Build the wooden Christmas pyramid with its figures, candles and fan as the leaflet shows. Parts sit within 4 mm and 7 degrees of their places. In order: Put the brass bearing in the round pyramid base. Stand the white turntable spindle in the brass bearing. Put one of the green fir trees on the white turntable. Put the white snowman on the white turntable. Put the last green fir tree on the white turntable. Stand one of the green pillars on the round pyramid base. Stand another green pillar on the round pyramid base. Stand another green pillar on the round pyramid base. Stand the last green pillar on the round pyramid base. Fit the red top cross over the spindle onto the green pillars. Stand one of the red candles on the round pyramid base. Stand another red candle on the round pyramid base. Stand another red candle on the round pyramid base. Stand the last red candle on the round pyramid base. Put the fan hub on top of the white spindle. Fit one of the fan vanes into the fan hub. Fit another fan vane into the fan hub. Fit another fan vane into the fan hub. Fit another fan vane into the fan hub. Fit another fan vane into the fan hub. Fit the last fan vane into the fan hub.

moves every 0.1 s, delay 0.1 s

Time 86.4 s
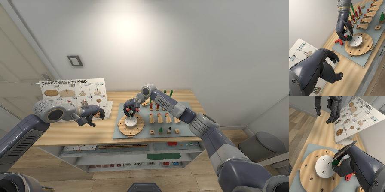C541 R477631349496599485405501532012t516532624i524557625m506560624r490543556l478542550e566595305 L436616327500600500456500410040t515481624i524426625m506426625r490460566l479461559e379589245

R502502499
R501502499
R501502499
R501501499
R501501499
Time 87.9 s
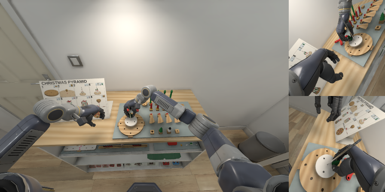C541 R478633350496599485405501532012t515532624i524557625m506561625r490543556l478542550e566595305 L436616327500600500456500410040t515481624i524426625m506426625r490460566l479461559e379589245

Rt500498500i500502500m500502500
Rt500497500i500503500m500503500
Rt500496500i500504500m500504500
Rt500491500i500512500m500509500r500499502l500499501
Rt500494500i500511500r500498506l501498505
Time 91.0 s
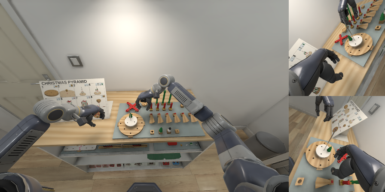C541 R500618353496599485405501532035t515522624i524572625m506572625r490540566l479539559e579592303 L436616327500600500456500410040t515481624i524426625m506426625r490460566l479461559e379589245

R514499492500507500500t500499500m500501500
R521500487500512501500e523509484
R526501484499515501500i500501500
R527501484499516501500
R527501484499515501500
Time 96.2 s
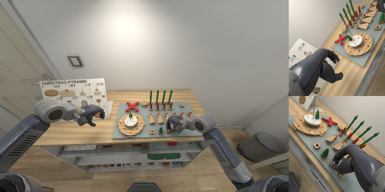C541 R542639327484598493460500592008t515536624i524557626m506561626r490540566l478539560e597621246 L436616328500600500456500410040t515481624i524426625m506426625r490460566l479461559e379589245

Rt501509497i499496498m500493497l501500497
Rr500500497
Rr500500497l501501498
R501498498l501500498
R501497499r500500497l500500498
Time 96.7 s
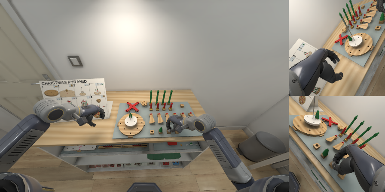C541 R542639327484598493460500592007t515537624i523556625m507561625r490540562l479540556e597621246 L436616328500600500456500410040t515481624i524426625m506426625r490460566l479461559e379589245

R500496499r500500497l500500498
R500495498
R500495498r500501497l500501498
R500495499
R500493499
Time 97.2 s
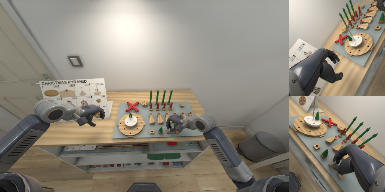C541 R542637327484598493460500592006t516537624i523556625m507560625r490541557l479541552e598621248 L436616327500600500456500410040t515481624i524426625m506426625r490460566l479461559e379589245

R501492499r500501499l500501499
R501491499
R500491499
R500493500i500498500r499501499
R500495500
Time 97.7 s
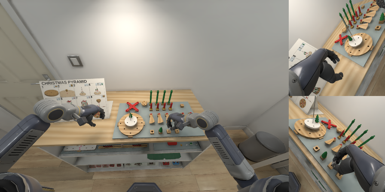C541 R542632327484598493460500592005t516537624i523556625m507560625r490542557l478542551e599619250 L436616328500600500456500410040t515481624i524426625m506426625r490460566l479461559e379589245

R500497499
hold
hold
R499492500e506493508
R496483500
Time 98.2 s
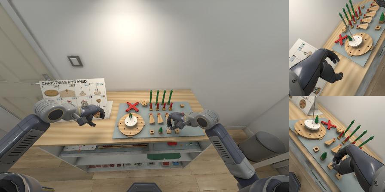C541 R542631327484598493460500592005t516537624i524556625m507560625r490542556l478542551e600619251 L436616328500600500456500410040t515481624i524426625m506426625r490460566l479461559e379589245

R492476501
R488475502
R483481503501506499500
R478489503502513498500
R472495503502515498500
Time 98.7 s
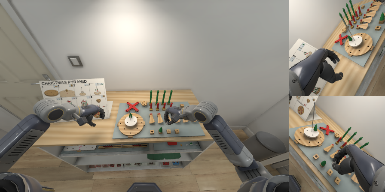C541 R535620329485599495466500594005t516537624i524556625m507560625r490542556l478542551e602613263 L436616328500600500456500410040t515481624i524426625m506426625r490460566l479461559e379589245

R469499504503516498500
R468500503503516498500t500509497i499497498m499493497e478495535
R468500503502516498500t499508498i499497499m499494498
R469500503502516498500t499509497m499493497
R469500503503516498500t500510497
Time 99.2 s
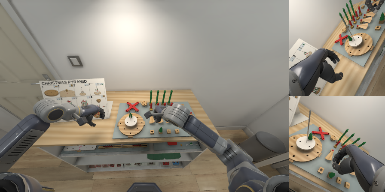C541 R516620332489599504499496600004t516538624i523555625m506560625r490542556l478542551e587610286 L436616328500600500456500410040t515481624i524426625m506426625r490460566l479461559e379589245

R470500502503516498500t500508497m500493497
R470500501502515498500t500509497i499497499m500492497
R471501502502514498500t499510496m500492496e461490522
R473503503502511498500i499496499m500491496
R477503505501506499500
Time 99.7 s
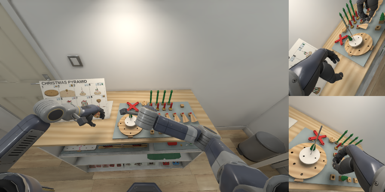C541 R501620334495599510524492597003t516539623i523555625m505560625r490542556l478542551e569606297 L436616327500600500456500410040t515481624i524426625m506426625r490460566l479461559e379589245

R481504505t499508498i500498499m500492497
R482504505t499507498i500499499
R482504506t499506498m500493497
R483505505
R485507504e489496503
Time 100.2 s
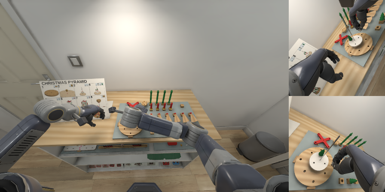C541 R489623338496599510527491596003t516538624i523554624m505560625r490542556l478542551e557604301 L436616327500600500456500410040t515481624i524426625m506426625r490460566l479461559e379589245

R490508503
R495508501
R498506500
R499504500
R500503500
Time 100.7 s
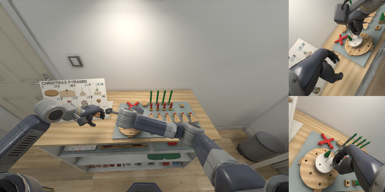C541 R485627339496599510527491596003t515538623i523554624m505559625r490542556l478542551e554604301 L436616327500600500456500410040t515481624i524426625m506426625r490460566l479461559e379589245

hold
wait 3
R501500499
R501501499t498506498i500500501
R500501499500500499500
R500502499
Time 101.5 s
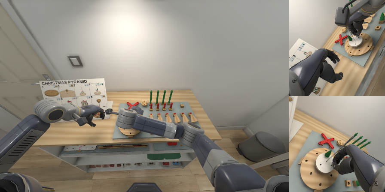C541 R485628340496599510527491596004t515538623i523554625m505559625r490542556l478542551e554604301 L436616327500600500456500410040t515481624i524426625m506426625r490460566l479461559e379589245

R500502498501500499500
R501502498
R501502499500500499500
hold
R501501499
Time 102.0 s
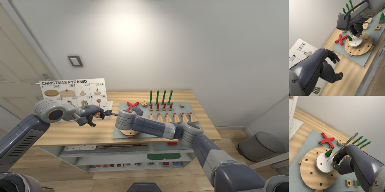C541 R485630339498599511527490596004t515538623i523555625m505559625r490542556l478542551e553605301 L436616327500600500456500410040t515481624i524426625m506426625r490460566l479461559e379589245

R501502499
R501503499
R501502499
R501501499
R501502499
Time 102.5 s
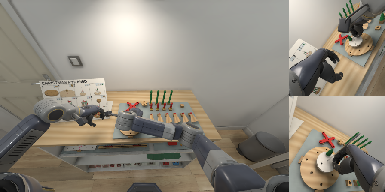C541 R484631339498599511527490596004t515538623i523555625m505559625r490542556l478542551e553605300 L436616327500600500456500410040t515481624i524426625m506426625r490460566l479461559e379589245

R501502499t498506498i500499499
R501501499
R501501499
hold
hold
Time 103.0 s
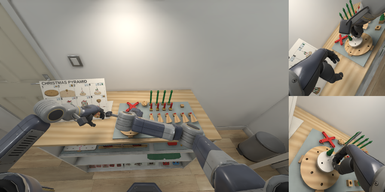C541 R484632339498599511527490596004t515538624i524554625m505559625r490542556l478542551e553606300 L436616327500600500456500410040t515481624i524426625m506426625r490460566l479461559e379589245

hold
Rt499503499m500496498
Rt501500500m500499500
Rt500499500i500502500m500502500
Rt500497500i500503500m500503500
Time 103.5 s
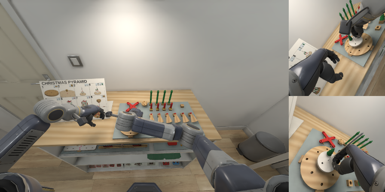C541 R484632339498599511527490596005t515537624i524554625m505560626r490542556l478542551e553606300 L436616327500600500456500410040t515481624i524426625m506426625r490460566l479461559e379589245

Rt499496500i500505500m500504500
Rt500492500i500511500m500508500r500499502l500499502
Rt500489501i500514501m500509500r501497503l500499504
Rt500490501m501507500r500499506l500499503
Rr500499504l501498503
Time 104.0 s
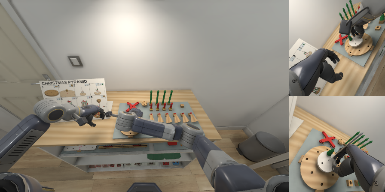C541 R484632339498599511527490596029t515525624i524569625m506571626r490540560l478540554e553606300 L436616327500600500456500410040t515481624i524426625m506426625r490460566l479461559e379589245

Rt500497500l501498503
Rr500500502l501499503
Rr500500502
Rr500500502l500500502
Rr500500502
Rr500500502
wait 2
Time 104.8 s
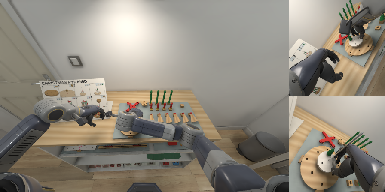C541 R484632339498599511527490596033t515523624i524571626m506572626r490540566l478539559e553606300 L436616327500600500456500410040t515481624i524426625m506426625r490460566l479461559e379589245

R501496499
R502492499
R502489498
R503486498
R505484498
R507484498e503492506
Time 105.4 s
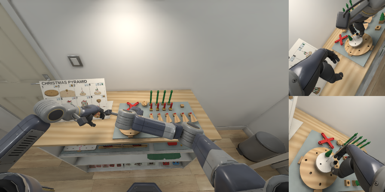C541 R485627339498599511527490596033t515523624i524571626m506572626r490540566l478539559e553604301 L436616327500600500456500410040t515481624i524426625m506426625r490460566l479461559e379589245

R511483498
R514483498
R518483500500498500500
R520483503499495501500
R525483508498491502500
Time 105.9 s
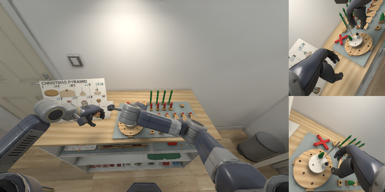C541 R491618339498599511526490596033t515523624i524571626m506572626r490540566l478539559e557601303 L436616327500600500456500410040t515481624i524426625m506426625r490460566l479461559e379589245

R530484512498486503500
R531483514497484503500e540497492
R531482515497484503500
R531481515498484504500
R532481515497484504500
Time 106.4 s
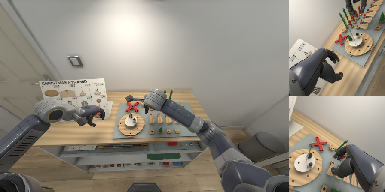C541 R508609347490599504498496600033t515523624i524571626m506572626r490540566l478539559e579600298 L436616327500600500456500410040t515481624i524426625m506426625r490460566l479461559e379589245

R532481515497484503500
R531482516498484503500
R531485518498484503500
R533488521498484503500e517490497
R534493523499484502500
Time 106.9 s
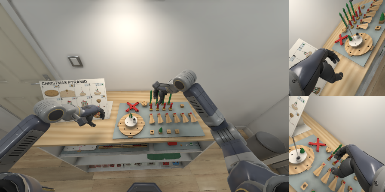C541 R525599356484599494467500595033t515523624i524571626m506572626r490540566l478539559e591596295 L436616327500600500456500410040t515481624i524426625m506426625r490460566l479461559e379589245

R534496526500484501500
R534499527500484501500
R534501528500484501500
R535501528500484501500
R534501526500485501500
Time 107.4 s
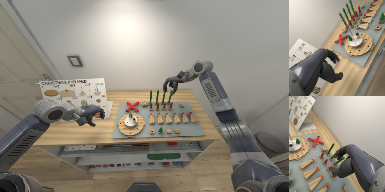C541 R542598370484598488442500582033t515523624i524571626m506572626r490540566l478539559e593590296 L436616327500600500456500410040t515481624i524426625m506426625r490460566l479461559e379589245

R528500520500488500500
R520500513500491500500
R510500506
R503499501
R501499499
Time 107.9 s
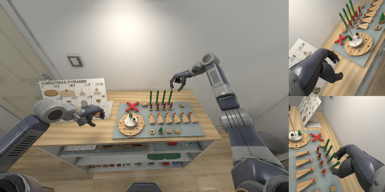C542 R553599381485598484427500568033t515523624i524571626m506572626r490540566l478539559e589580303 L434616328500600500456500410040t515481624i524426625m506426625r490460566l479461559e377589245

hold
hold
hold
R499500498
R499500498500499500500
hold
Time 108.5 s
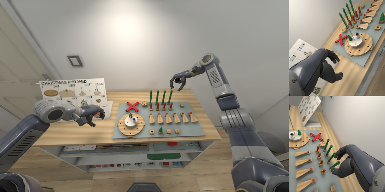C542 R553599381486598485427500569033t515523624i524571626m506572626r490540566l478539559e589581303 L434616328500600500456500410040t515481624i524426625m506426625r490460566l479461559e377589246

hold
L509500496
L519500493
L529499491
L536498490
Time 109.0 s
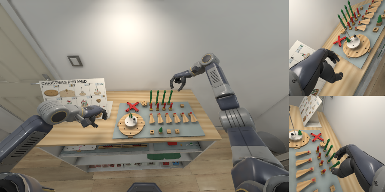C541 R555598380486598485427500568033t515523624i524571626m506572626r490540566l478539559e590580302 L441616326500600500456500410040t515481624i524426625m506426625r490460566l479461559e379589247

L539498489e504497529
L539499488
L539500488
L540500488
L540500488e517498544
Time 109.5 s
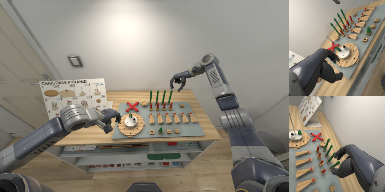C541 R555598380486598485427500568033t515523624i524571626m506572626r490540566l478539559e590580302 L463616320500600500456500410040t515481624i524426625m506426625r490460566l479461559e382589262

L540500489
L539501494499502499500
L538503499498504497500
L537504504498506496500e523503527
L538504506497507495500
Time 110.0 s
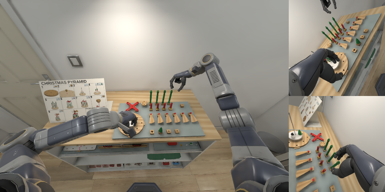C542 R553599381486598485427500568033t515523624i524571626m506572626r490540566l478539559e588580303 L483617318502600498452499412040t515481624i524426625m506426625r490460566l479461559e393590286

L539503508497507495500
L539503509498506495500
L539503509498506495500e526501518
L539503509497507495500
L538503509497507495500
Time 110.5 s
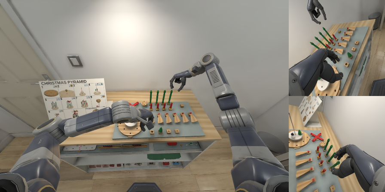C542 R553599381486598485427500568033t515523624i524571626m506572626r490540566l478539559e588580303 L505619323510599491441499419040t515481624i524426625m506426625r490460566l479461559e407591298

L536504509498506495500t500499500
L528506508499504496500
L520508505499503498500i500501500m500501500e513502506
L514510502
L510511501
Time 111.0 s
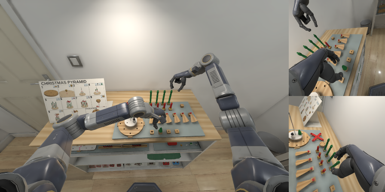C542 R553599381486598485427500568033t515523624i524571626m506572626r490540566l478539559e588581303 L522623327514598486434499425039t515480624i524426625m506426625r490460566l479461559e420593304

L507509501
L504507501
hold
L500500499500500499500
hold
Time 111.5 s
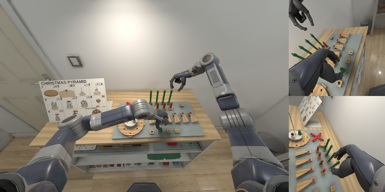C542 R553599381486598485427500568033t515523624i524571626m506572626r490540566l478539559e588580303 L525627328515598486434499425038t515480624i524427625m506426625r490460566l479461559e423594305

hold
L499503498
L499507499i500501500
L498511499t501495500i500503500m500502500r500500499l500500499
L498514499t501500500i500501500m500501500r500499500l501500500
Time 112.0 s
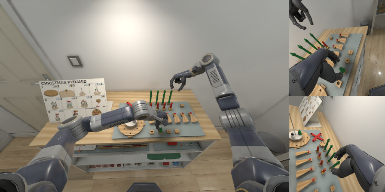C542 R553599381486598485427500568033t515523624i524571626m506572626r490540566l478539559e588580303 L525629328515598486434500425038t515480624i524427625m506427625r490460566l479461559e423596304

L498514500t500499500r500500501e498505496
L499512500t500501500i500499500r500500501l500500501
L499511499i500499500
L500510499
L500510499
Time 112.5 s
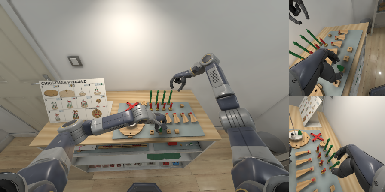C542 R553599381486598485427500568033t515523624i524571626m506572626r490540566l478539559e588581303 L525637328515598486434500425036t515479624i524428625m506428625r490460566l479461560e422600301

L500509499
L499507499
L499505499
hold
hold
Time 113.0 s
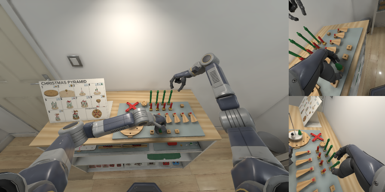C542 R553599381486598485427500568033t515523624i524571626m506572626r490540566l478539559e588581303 L525641328515598486434500425036t515479624i524428625m506428625r490460566l479461560e422601300

Lt500496500i500505500m500504500
Lm500505500
Lt500496500i500505500m500505500
Lt500496500i500506500m500505500
Li500505500m500505500
Lt499496500i500506500m500505500
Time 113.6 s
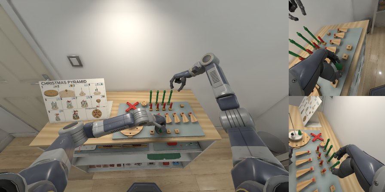C542 R553599381486598485427500568033t515523624i524571626m506572626r490540566l478539559e588581303 L525641328515598486434500425026t516474624i524434626m506433625r490460566l479461560e422601300

Lt499496500i500506500m500505500
Lt500496500i500506500m500505500
Lt500496500i500506500m500505500
L499500499t501496499i499503499m500502499r500500499l500500499
Lt501489497i498505498m500504498r500500497l500500498
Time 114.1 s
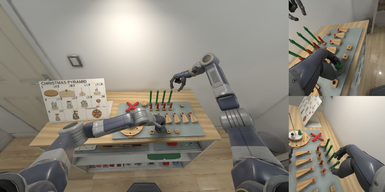C542 R553599381486598485427500568033t515523624i524571626m506572626r490540566l478539559e588581303 L525641328516598486434500425015t515471625i524441626m506439626r490460566l479461560e422601300

Lt502483494i498507496m500507496l501500497
Li498508497r500500497
Lt502483495i498510497m499510496r500500497l501499497
Lr500500497
Li498511496m499511495r500500497l500500498
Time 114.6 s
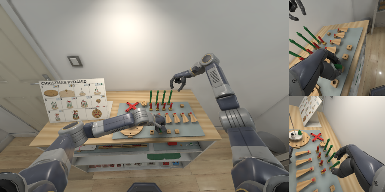C542 R553599381486598485427500568033t515523624i524571626m506572626r490540566l478539559e588581303 L525641328515598486434500425013t515468624i524441626m506439626r490460562l479460556e422602300

Lr500500497l500500498
hold
L499499499m500510496r500499497l500499498
L499498498
L499496498
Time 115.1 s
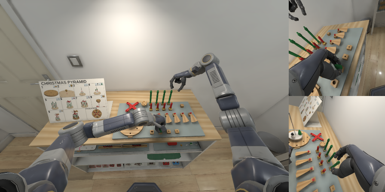C542 R553599381486598485427500568033t515523624i524571626m506572626r490540566l478539559e588581303 L525641328515598486434500425013t515468624i524441626m506440625r490460558l479460553e422601300

L500495498t501484495r499499499l500499499
L500494498
L499493498
L499493498r500499499l500499499e499494504
L499492500
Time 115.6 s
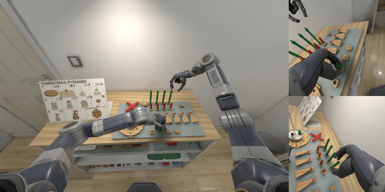C542 R553599381486598485427500568033t515523624i524571626m506572626r490540566l478539559e588581303 L525639327515598486434500425012t514468624i524442625m506440626r490458557l478459552e422601301

L499491500
L500491499
L500492499
L499493499
hold
